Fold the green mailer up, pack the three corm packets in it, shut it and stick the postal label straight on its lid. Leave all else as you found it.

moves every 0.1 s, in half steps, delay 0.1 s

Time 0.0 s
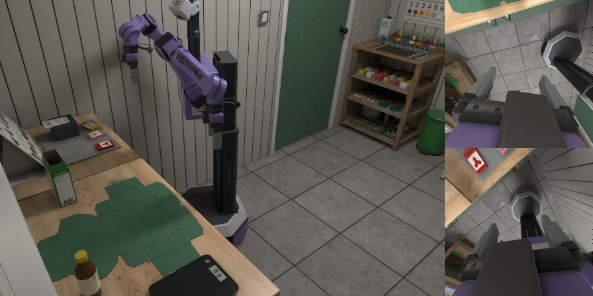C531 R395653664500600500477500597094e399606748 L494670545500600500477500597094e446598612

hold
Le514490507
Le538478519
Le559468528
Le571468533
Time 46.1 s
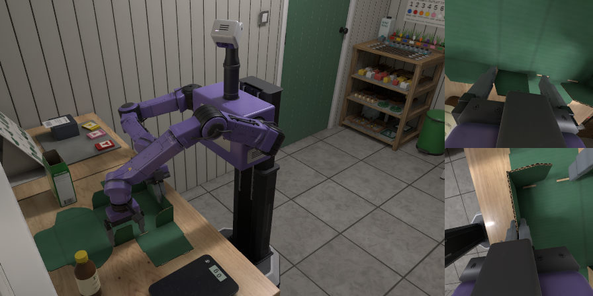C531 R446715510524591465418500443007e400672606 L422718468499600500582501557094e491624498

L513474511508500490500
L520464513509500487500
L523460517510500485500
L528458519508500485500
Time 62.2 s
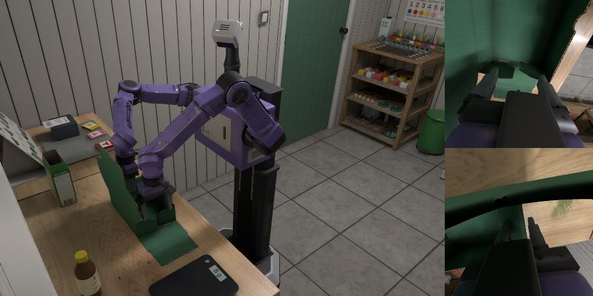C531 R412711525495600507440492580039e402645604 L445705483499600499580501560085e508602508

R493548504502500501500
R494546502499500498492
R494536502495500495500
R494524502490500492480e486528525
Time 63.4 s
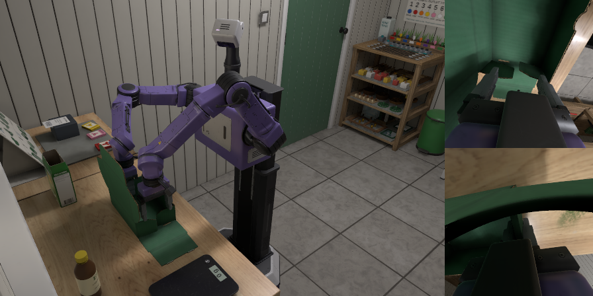C531 R411718526501600498440503580018e399651609 L445705483500600500580500560085e508602508

R492518502507500502491
R492520502507500502491
R492524502505500503492
R494530502505500503504
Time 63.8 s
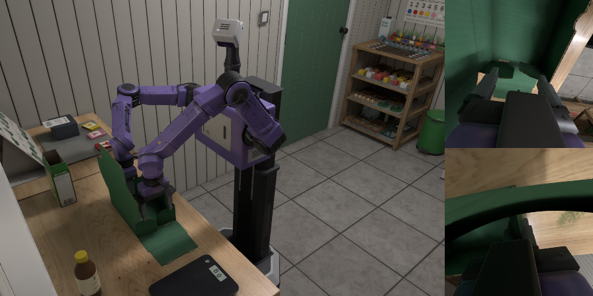C531 R411718526501600498440502580017e399651609 L445705483500600500580500560085e508602508

R494536502
R494540502
R494538502
R494534502506500500490
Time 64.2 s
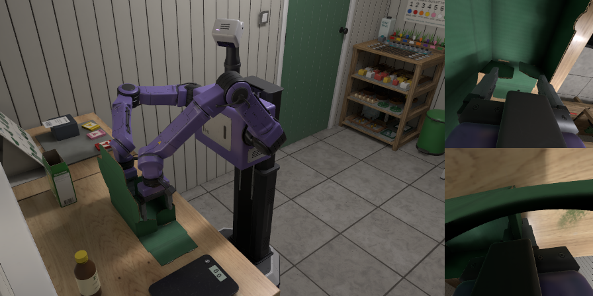C531 R411720526500600498440501580017e399652609 L445705483500600500580500560085e508602508

R496524499504500499494
R496522499
hold
hold
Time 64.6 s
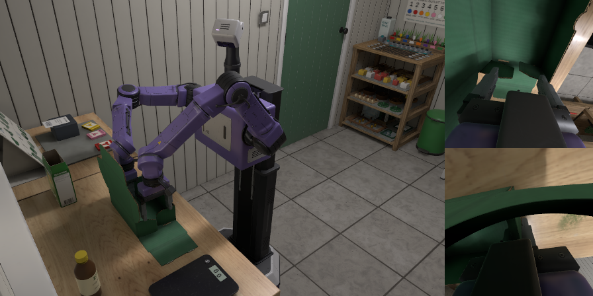C531 R411722527500600500440500580015e399652608 L445705483500600500580500560085e508602508

hold
R497514497502500499523
R497508497
R497504497500500500491 L497504495
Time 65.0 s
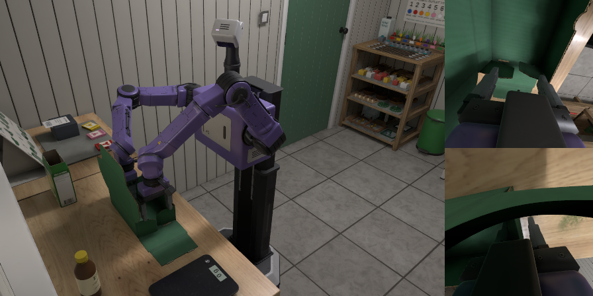C531 R411722527500600500440500580038e399653608 L445705483500600500580500560085e508602508

hold
hold
hold
R496504499 L498506501
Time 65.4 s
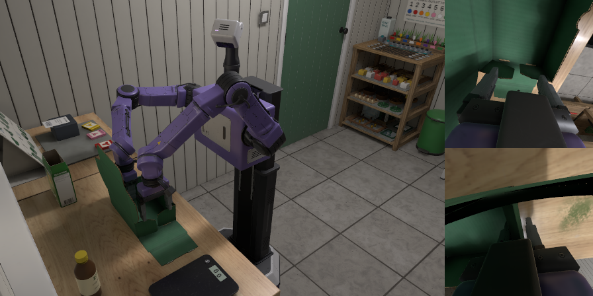C531 R411722527500600500440500580030e399652608 L445705483500600500580500560086e509602508

R496502499502500499508 L499508502
R497500497502500501500 L499514502
R500496494 L501522504
L501524504
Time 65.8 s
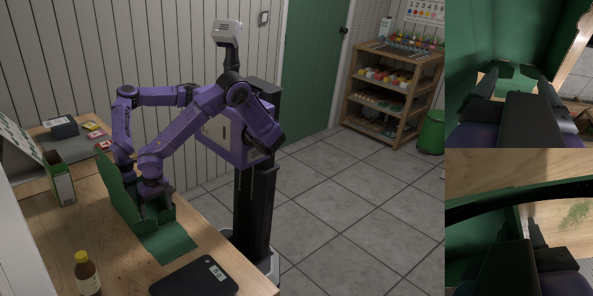C531 R410722526500600501440500580039e399652608 L445705483500600500580500560085e509602508

hold
hold
R493498498502500501492
R489496499502498501484
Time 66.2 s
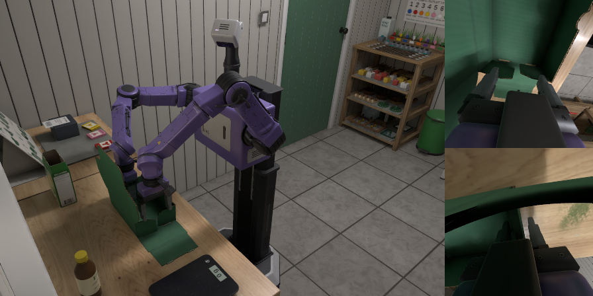C531 R411722526500600501440499580037e399652607 L445705483500600500580500560084e508602508

R489494499502498501500
R488496501501498502489
R490496503500500500500
R494498502500500500492
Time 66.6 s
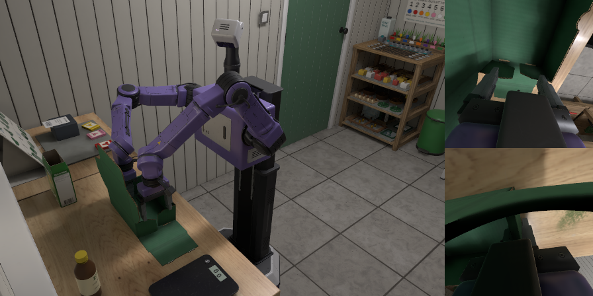C531 R410721526499600501439499579016e399651607 L445705483500600500580500560084e508602508

R496498499499500498492
R497498497498500499493
R497498495498500499493
R497498497499500498493
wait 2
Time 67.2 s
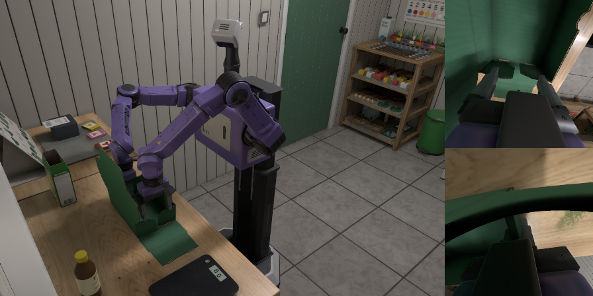C531 R410720526499600501439498579013e399651607 L445705483500600500580500560084e508602508

R497500497498500499500
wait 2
R497504497
R497508497
R497514497
R497516497
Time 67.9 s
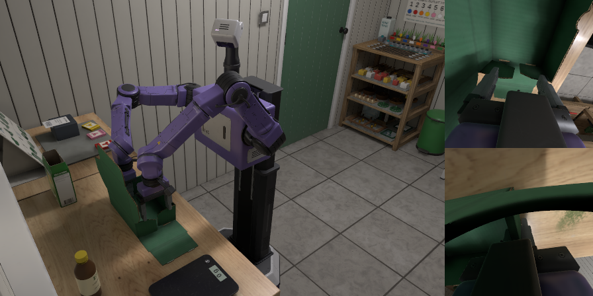C531 R410721526500600501439499579013e399651607 L445705483500600500580500560084e508602508

R497516497
hold
R497516497
L502524499500500500500
hold
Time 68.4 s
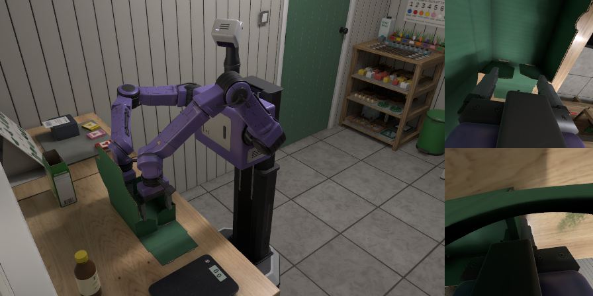C531 R410722526500600500439500579013e399652608 L445705483500600500580500560084e508602507

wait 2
R497518497
R497520497e498516501
R497522497
R497524497
hold
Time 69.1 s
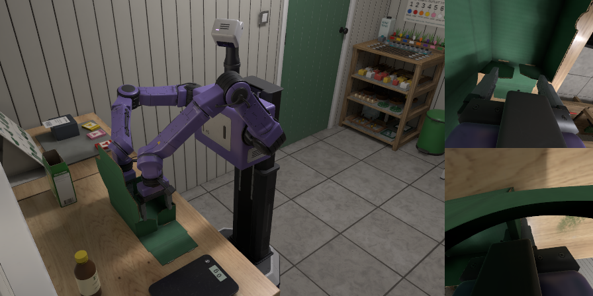C531 R410722526500600500439500579013e399653608 L445705483500600500580500560085e508602507

hold
hold
hold
hold
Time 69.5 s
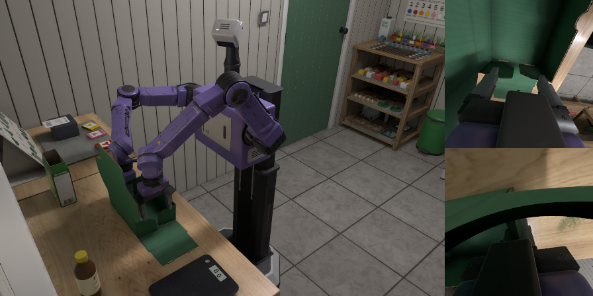C531 R409722526500600500439500579013e399653608 L445705484500600500580499560085e508602507

R497512497502500499515
R499504496502500499523
R500496494
R502494491
